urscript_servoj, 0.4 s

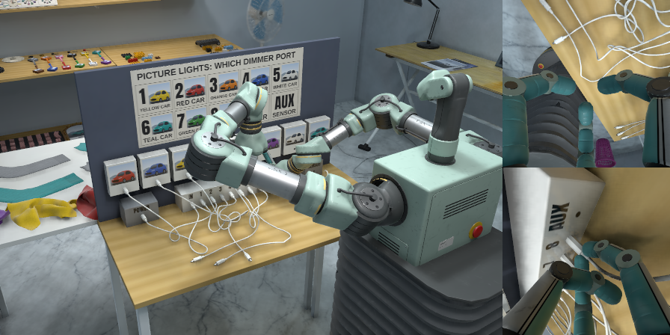R joints 97 3 -117 87 -145 64 96, 627 75 35, 62 17 -77, -78 20 -59, 15, tips 0 29 102, 9 -2 145, -9 -1 147. L joints 124 55 -105 113 -107 116 18, 421 286 227, 0 0 -100, 100 0 0, 28, tips 0 23 133, 19 -11 133, -18 -11 132. Torso joints 285. Base. Camera -650 927 924, 76 -46 -47, -51 -86 0
servoj([1.6857, 0.0527, -2.0482, 1.5203, -2.5243, 1.1126, 1.6796]) # right
rq_move(228) # right
set_thumb([0.000, 0.029, 0.102]) # right
set_index([0.009, -0.002, 0.145]) # right
set_middle([-0.009, -0.001, 0.147]) # right
servoj([2.1588, 0.9517, -1.8365, 1.9664, -1.8605, 2.0278, 0.3088]) # left
rq_move(205) # left
set_thumb([0.000, 0.023, 0.133]) # left
set_index([0.019, -0.011, 0.133]) # left
set_middle([-0.018, -0.011, 0.132]) # left
set_torso([0.285])
set_base([0.000, 0.000, 0.0000])

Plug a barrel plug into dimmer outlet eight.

servoj([1.6865, 0.0545, -2.0491, 1.5201, -2.5283, 1.1146, 1.6819]) # right
rq_move(230) # right
set_thumb([0.000, 0.028, 0.100]) # right
set_index([0.017, 0.003, 0.145]) # right
set_middle([-0.018, 0.003, 0.147]) # right
servoj([2.1597, 0.9520, -1.8362, 1.9678, -1.8606, 2.0283, 0.3099]) # left
rq_move(204) # left
set_thumb([0.000, 0.022, 0.133]) # left
set_middle([-0.019, -0.011, 0.132]) # left
set_base([0.000, 0.000, 0.0001])
